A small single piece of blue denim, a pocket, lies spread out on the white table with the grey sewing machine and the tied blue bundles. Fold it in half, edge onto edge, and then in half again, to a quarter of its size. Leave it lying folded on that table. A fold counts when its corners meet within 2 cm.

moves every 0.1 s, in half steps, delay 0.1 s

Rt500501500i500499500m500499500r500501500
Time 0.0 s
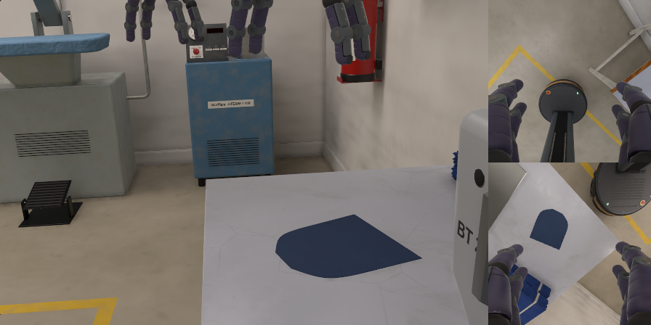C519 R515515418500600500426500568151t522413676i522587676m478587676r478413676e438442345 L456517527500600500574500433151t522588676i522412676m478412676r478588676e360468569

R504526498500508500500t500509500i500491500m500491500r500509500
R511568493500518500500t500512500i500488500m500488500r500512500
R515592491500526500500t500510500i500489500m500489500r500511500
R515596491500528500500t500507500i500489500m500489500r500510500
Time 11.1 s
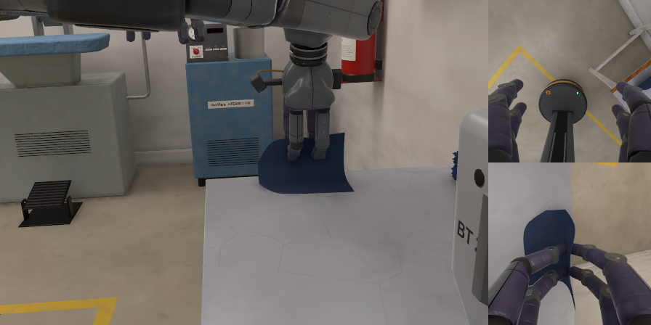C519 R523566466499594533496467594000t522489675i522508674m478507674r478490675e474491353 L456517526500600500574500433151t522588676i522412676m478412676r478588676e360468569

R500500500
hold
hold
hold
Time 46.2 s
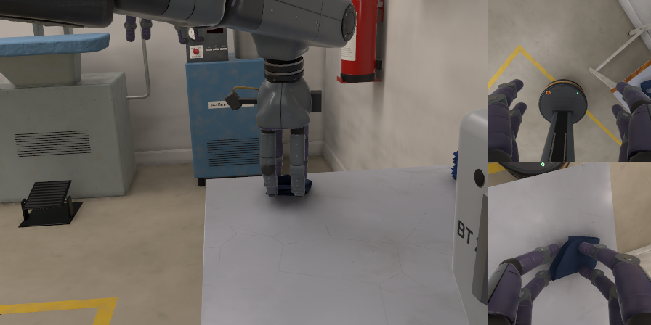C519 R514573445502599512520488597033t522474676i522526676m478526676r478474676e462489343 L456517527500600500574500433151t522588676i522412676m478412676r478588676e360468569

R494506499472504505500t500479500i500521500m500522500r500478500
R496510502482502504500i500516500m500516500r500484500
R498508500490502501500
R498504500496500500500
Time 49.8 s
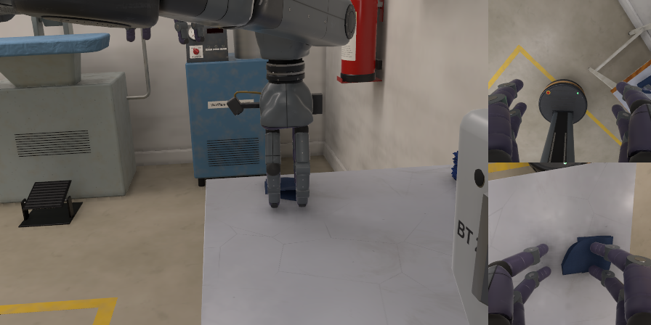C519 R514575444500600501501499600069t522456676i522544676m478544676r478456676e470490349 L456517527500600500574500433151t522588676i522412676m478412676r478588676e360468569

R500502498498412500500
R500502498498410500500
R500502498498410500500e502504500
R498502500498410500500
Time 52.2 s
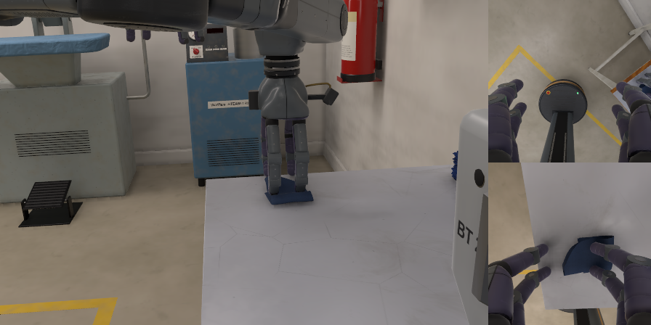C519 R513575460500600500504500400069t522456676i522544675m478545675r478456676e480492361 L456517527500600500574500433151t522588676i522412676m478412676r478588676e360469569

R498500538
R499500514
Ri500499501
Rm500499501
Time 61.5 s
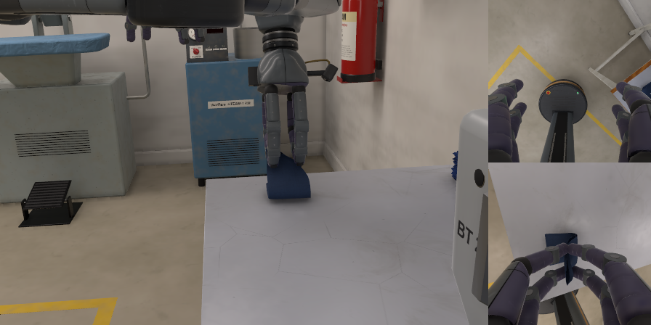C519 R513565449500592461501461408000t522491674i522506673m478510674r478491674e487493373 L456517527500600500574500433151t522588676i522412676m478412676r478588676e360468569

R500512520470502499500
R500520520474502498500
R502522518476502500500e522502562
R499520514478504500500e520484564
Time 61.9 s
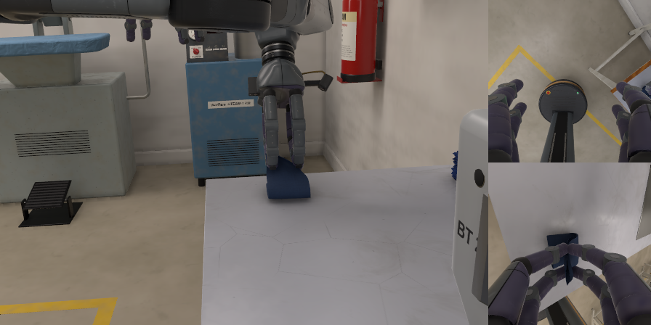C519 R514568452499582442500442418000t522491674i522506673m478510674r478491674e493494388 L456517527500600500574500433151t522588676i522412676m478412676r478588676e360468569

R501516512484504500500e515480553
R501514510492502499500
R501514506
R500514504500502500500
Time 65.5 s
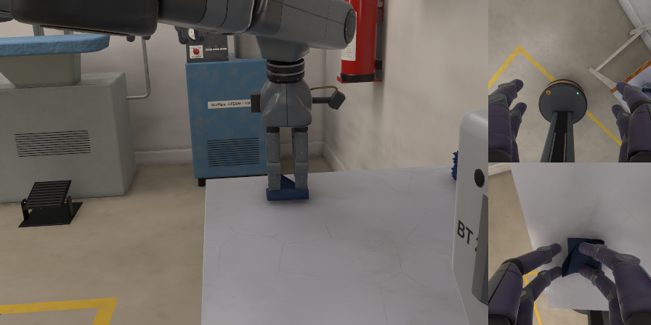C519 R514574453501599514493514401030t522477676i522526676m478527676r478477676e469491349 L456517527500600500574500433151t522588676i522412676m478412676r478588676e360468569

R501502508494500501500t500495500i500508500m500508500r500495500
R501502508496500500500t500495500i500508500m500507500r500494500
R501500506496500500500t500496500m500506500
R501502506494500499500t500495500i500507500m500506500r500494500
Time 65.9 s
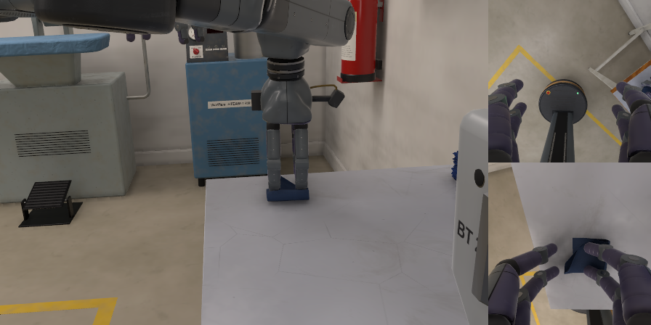C519 R515574455500599510493510401045t522470676i522535675m478535676r478471676e472491352 L456517527500600500574500433151t522588676i522412676m478412676r478588676e360468569

R501502506494500499500
R501502508494500501500t500495500i500505500m500505500r500495500
R499502508i500504501m500503500
R499502506496500500500i500502501
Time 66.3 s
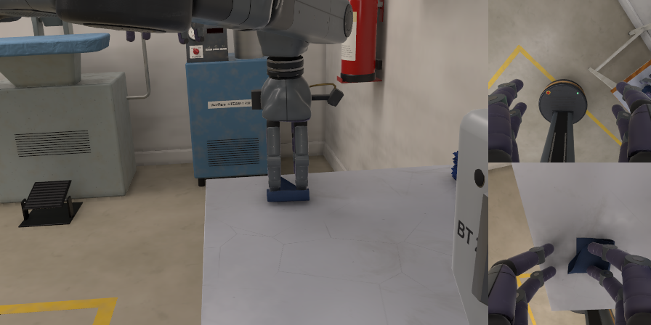C519 R515575456500600505493505400058t522464676i522541675m478541675r478464676e476491355 L456517527500600500574500433151t522588676i522412676m478412676r478588676e360468569

Ri500500501m500499501
R500500502i500498501m500498501
Ri500497500m500497500
Ri500496500m500497500
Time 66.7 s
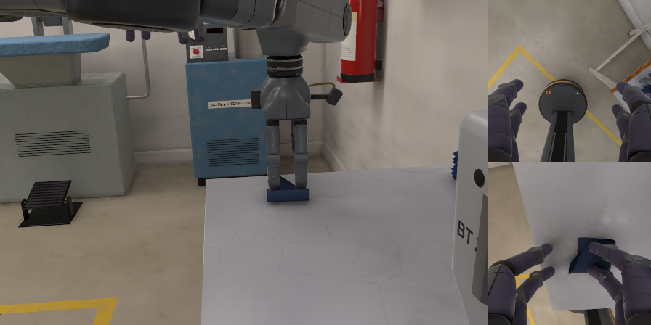C519 R515575457500600504493504400059t522463676i522541676m478541676r478464676e476492356 L456517527500600500574500433151t522588676i522412676m478412676r478588676e360468569

Ri500496500m500497500
Rm500497500
Ri500497500
R500490500
R500476500
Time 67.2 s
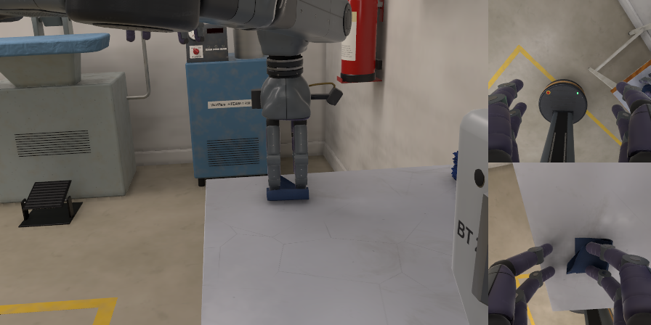C519 R515575457500600504493504400054t522463676i522537676m478537676r478464676e476492356 L456517527500600500574500433151t522588676i522412676m478412676r478588676e360468569

R500462500
R498452502i500501500
R498442504
R501432508
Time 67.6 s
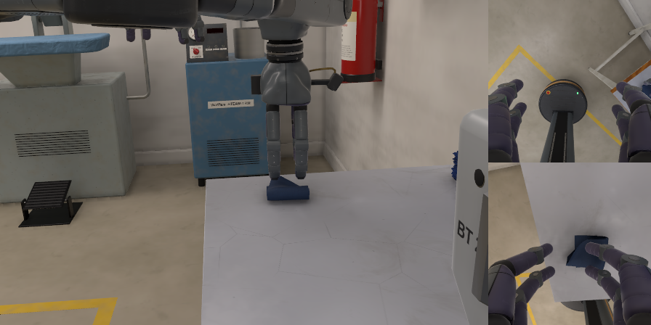C519 R515567457500600504493504400053t522463676i522536676m478537676r478464676e476491356 L456517527500600500574500433151t522588676i522412676m478412676r478588676e360468569

R499422510
R499416512
R499438508
R498474504
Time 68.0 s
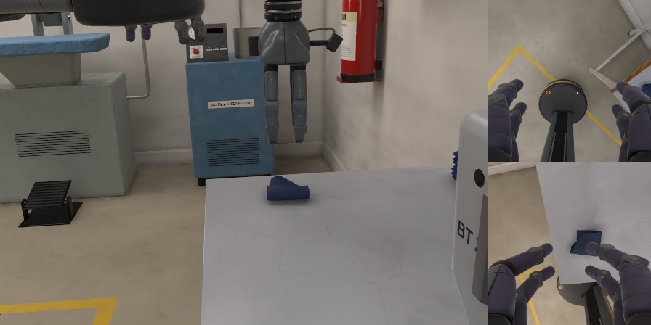C519 R515551459501600505493505400054t522463676i522537676m478537676r478464676e477490357 L456517527500600500574500433151t522588676i522412676m478412676r478588676e360468569

hold
R502502500
hold
R497520486506500499500
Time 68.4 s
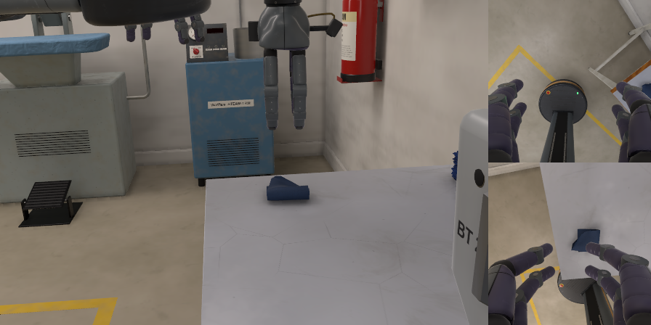C519 R515547459500600504493504400054t522463676i522537676m478537676r478464676e477490357 L456517527500600500574500433151t522588676i522412676m478412676r478588676e360468569

R495550468516500496500
R494564458522498494500e433512432 Le502500500
R494560460524498494500e430514436
R495552472524498496500
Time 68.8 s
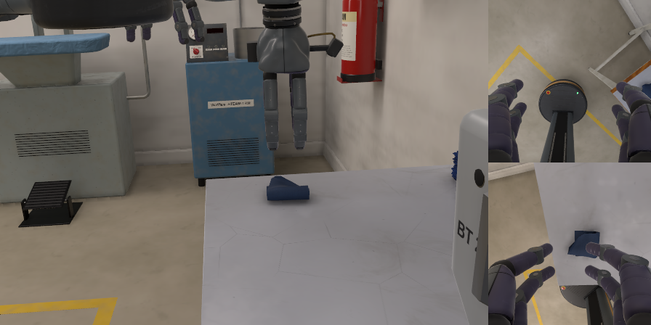C519 R514558453503599516495516401054t522463676i522537676m478537676r478464676e465492345 L456517526500600500574500433151t522588676i522412676m478412676r478588676e360468569

R496546478522500496500
R499538488518500496500
R499534494
R498526500
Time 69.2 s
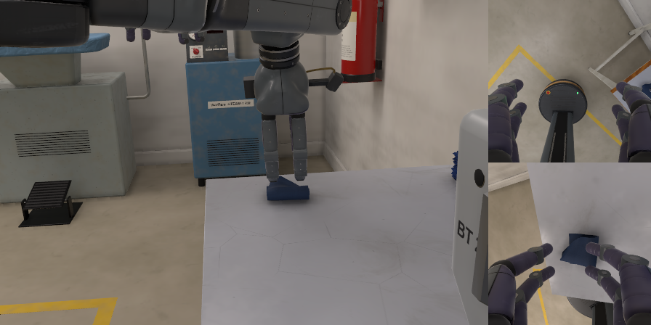C519 R514566450506596529496529404054t522463676i522537676m478537676r478464676e457492340 L456517527500600500574500433151t522588676i522412676m478412676r478588676e360469569

R500518502
R500510500500504500500
R500504500500510500500
R502500502500512498500
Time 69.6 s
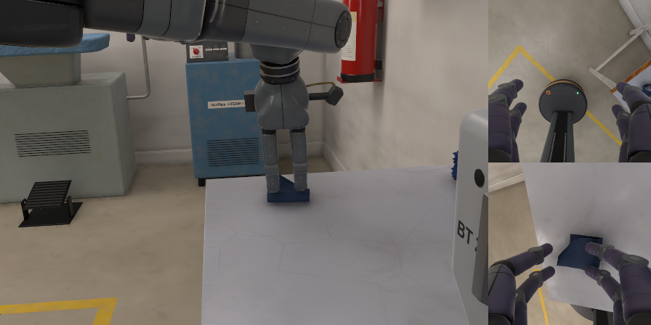C519 R514571450506595529494530405054t522463676i522536676m478536676r478464676e457492339 L456517527500600500574500433151t522588676i522412676m478412676r478588676e360469569

R502500502500512500500
R504500504500512500500
R506498503500514500500
R507498505500514500500
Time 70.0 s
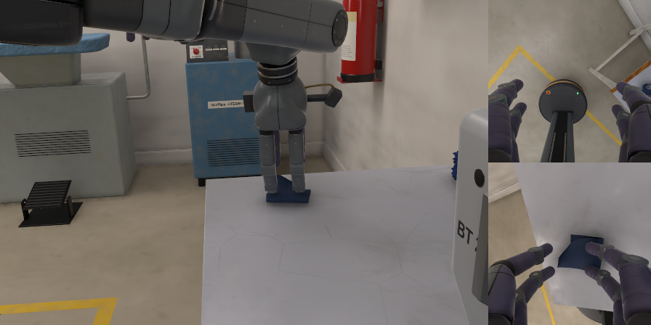C519 R514571450509595529486530406054t522463676i522536676m478536676r478464676e458492340 L456517527500600500574500433151t522588676i522412676m478412676r478588676e360469569

R507500505500512500500
R506500503500508500500
hold
hold
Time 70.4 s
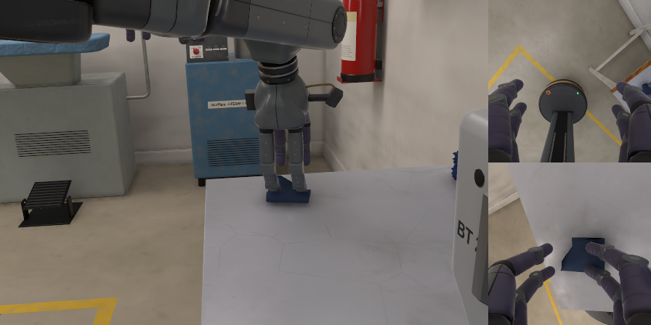C519 R516571451511595528477530407054t522463676i522537676m478536676r478464676e459491341 L456517527500600500574500433151t522588676i522412676m478412676r478588676e360469569

R498500496e494508497
R497498492
R497498492500498500500
R497498492500496500500
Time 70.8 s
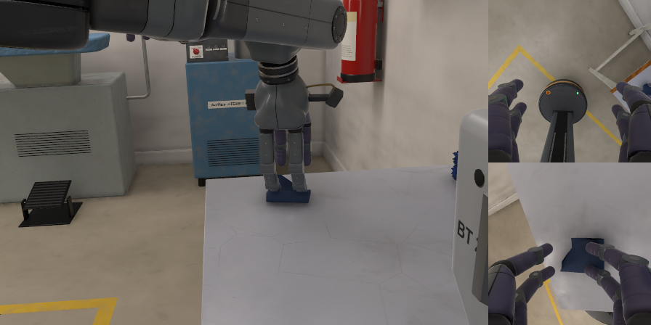C519 R516570450511595528477530407054t522463676i522537676m478536676r478464676e458492340 L456517527500600500574500433151t522588676i522412676m478412676r478588676e360468569

R497496492
R497494492500498500500
R499492492500498500500
R499484494500496500500
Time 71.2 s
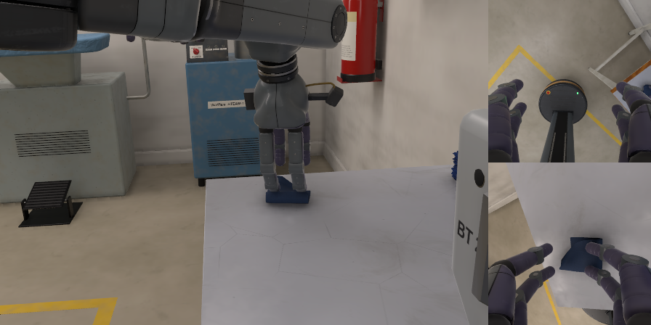C519 R515570449511595528479530407054t522463676i522537676m478536676r478464676e456492339 L456517527500600500574500433151t522588676i522412676m478412676r478588676e360468569

R498460496500494500500
R498442500500494500500
R498458500
R498484500
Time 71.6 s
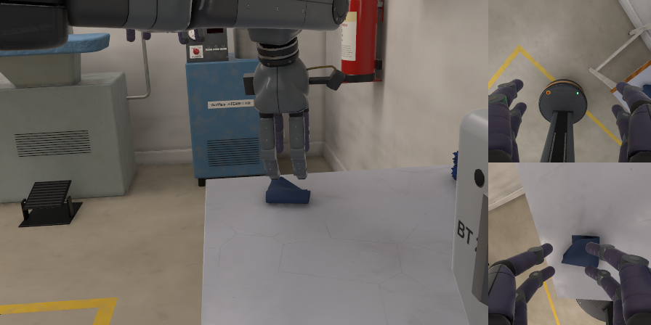C519 R515562448510595529483530406054t522463676i522537676m478536676r478464676e454492338 L456517527500600500574500433151t522588676i522412676m478412676r478588676e360468569

hold
hold
R501504512486498503500
R500508522473498507500
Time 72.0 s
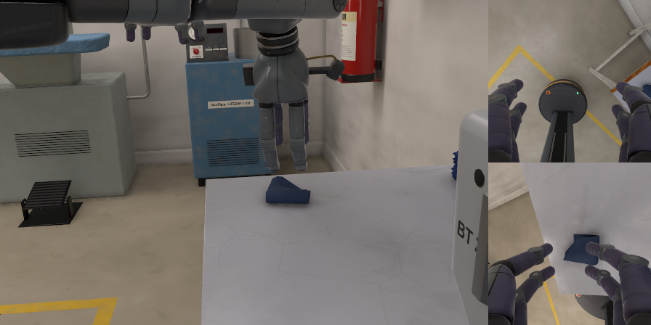C519 R515560448510595529483530406054t522463676i522537676m478536676r478464676e454492338 L456517527500600500574500433151t522588676i522412676m478412676r478588676e360468569

R500514526469500507500
R502514524469500507500
R500512518469500507500
R500514516469500507500
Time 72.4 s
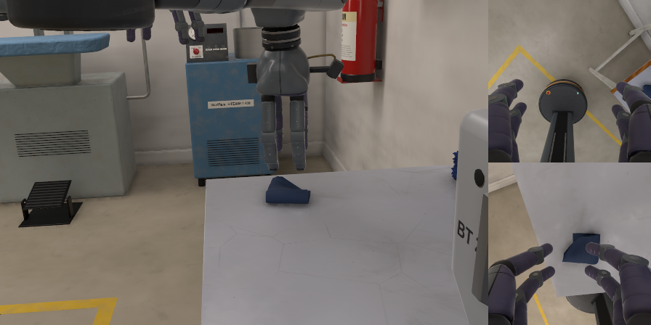C519 R515563452504600508483508402054t522463676i522537676m478536676r478464676e470491349 L456517527500600500574500433151t522588676i522412676m478412676r478588676e360468569

R500516516469498507500
R501516514469498507500
R501516510469500507500
R501518506471500507500
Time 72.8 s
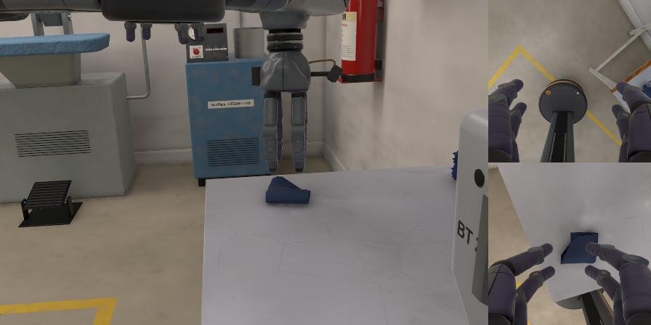C519 R515566454498599484484484403054t522463676i522537676m478536676r478464676e482491364 L456517527500600500574500433151t522588676i522412676m478412676r478588676e360468569

R500522504478500504500
R498524500486498501500e517500531
R498522496488498501500e512494521
R500514496490500501500e508500517
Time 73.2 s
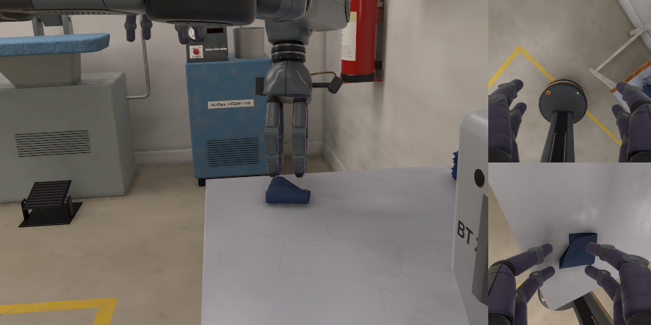C519 R515571454495594466485466407054t522463676i522537676m478536676r478464676e489492376 L456517527500600500574500433151t522588676i522412676m478412676r478588676e360468569

R499508492
R501502488
R501496488
R501494490
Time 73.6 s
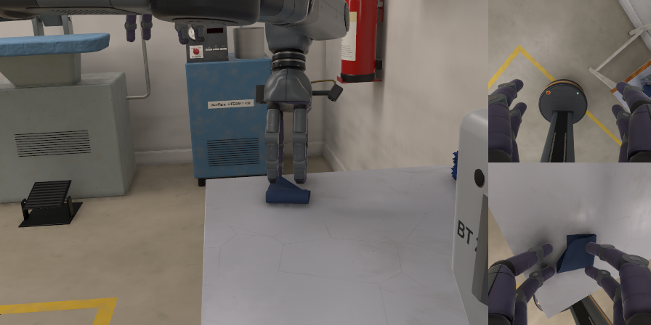C519 R515573452494593463485463408054t522463676i522537676m478536676r478464676e489492376 L456517527500600500574500433151t522588676i522412676m478412676r478588676e360468569

R501494492
R501496492
R501498490
R501498490
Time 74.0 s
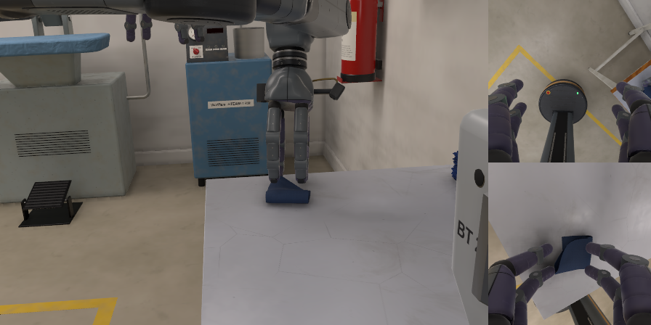C519 R515572450494593463485463408054t522463676i522537676m478536676r478464676e488492374 L456517527500600500574500433151t522588676i522412676m478412676r478588676e360468569

R501500492
R501502494
R500504498
R500506500
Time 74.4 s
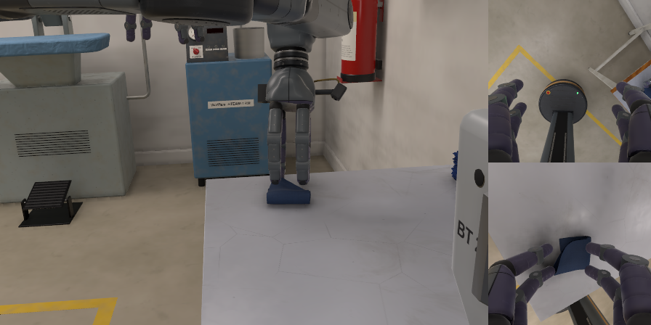C519 R516572448494593463485463408054t522463676i522537676m478536676r478464676e488492373 L456517527500600500574500433151t522588676i522412676m478412676r478588676e360468569

R500504504
R499500510
R500498520
R500496524
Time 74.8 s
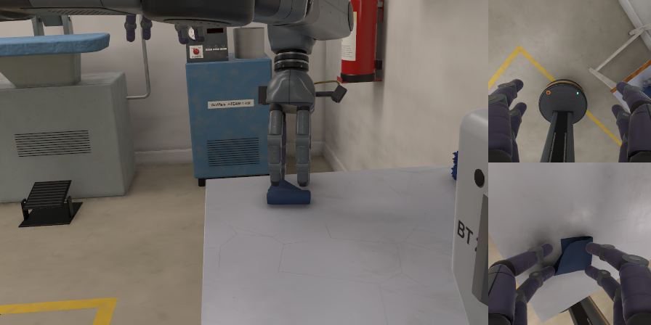C519 R516572449494593463485463408054t522463676i522537676m478536676r478464676e488492374 L456517527500600500574500433151t522588676i522412676m478412676r478588676e360468569

R500498516
hold
hold
R500498500
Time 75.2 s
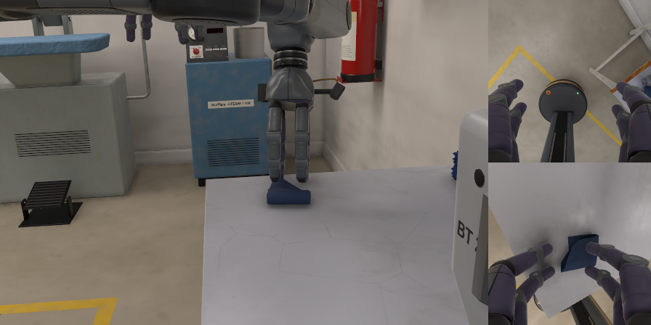C519 R516572453494593463485463408054t522463676i522537676m478536676r478464676e489492377 L456517527500600500574500433151t522588676i522412676m478412676r478588676e360468569

R492498501
R452498503500496500500
R414498502500494500500
R413500496500496500500
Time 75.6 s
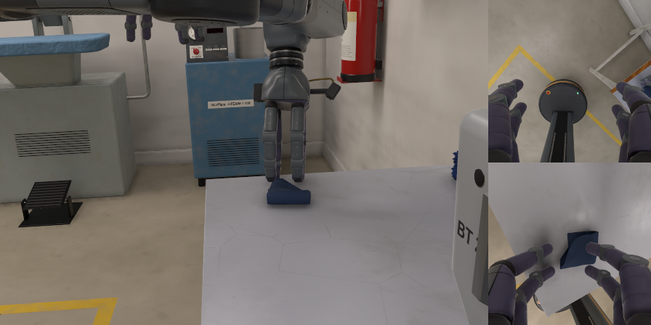C519 R511572453495593463486463408054t522463676i522537676m478536676r478464676e489492376 L456517527500600500574500433151t522588676i522412676m478412676r478588676e360468569

R435500490
R464502485
R488504481
R500502482
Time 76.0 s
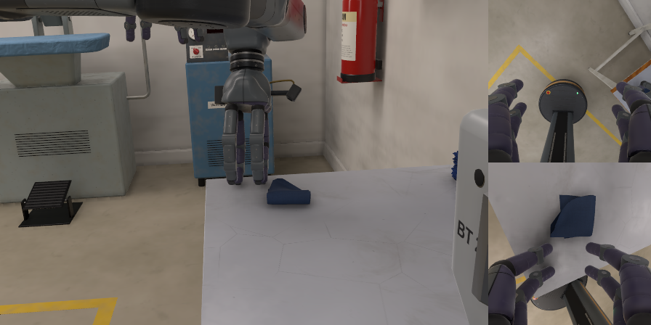C519 R497572451496593463488463408054t522463676i522537676m478536676r478464676e486492371 L456517527500600500574500433151t522588676i522412676m478412676r478588676e360468569

R504500484
R507498489
R510496497
R510494501
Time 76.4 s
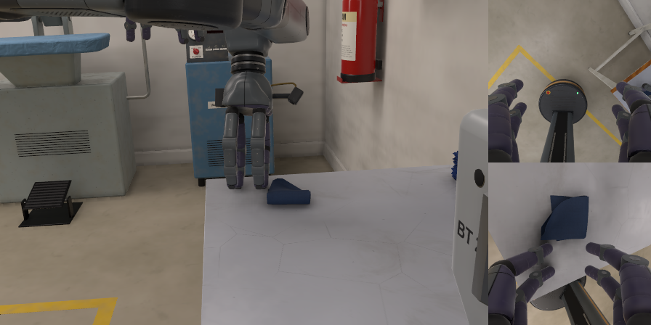C519 R498572448495593463488463408054t522463676i522537676m478536676r478464676e485492369 L456517527500600500574500433151t522588676i522412676m478412676r478588676e360468569

R510496501
R510498501
R510502501
R506504501
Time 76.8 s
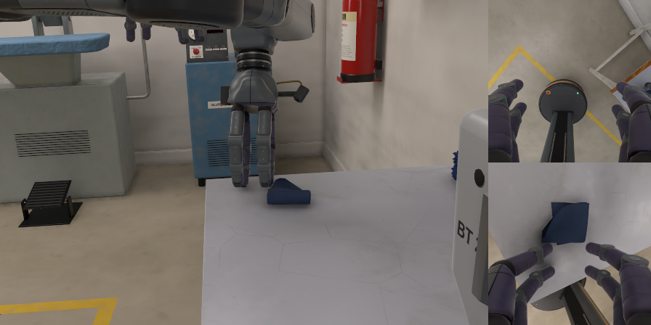C519 R500572448495593463488463408054t522463676i522537676m478536676r478464676e485492369 L456517527500600500574500433151t522588676i522412676m478412676r478588676e360468569

R504504500
hold
hold
R496498502
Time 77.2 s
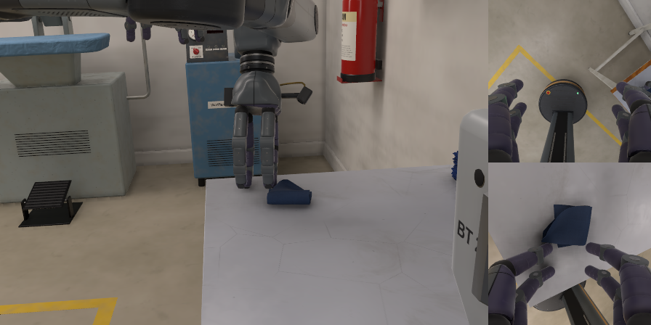C519 R501572448495593463488463408054t522463676i522537676m478536676r478464676e486492370 L456517527500600500574500433151t522588676i522412676m478412676r478588676e360468569

R490498503
R482496506
R478494506
R484496504
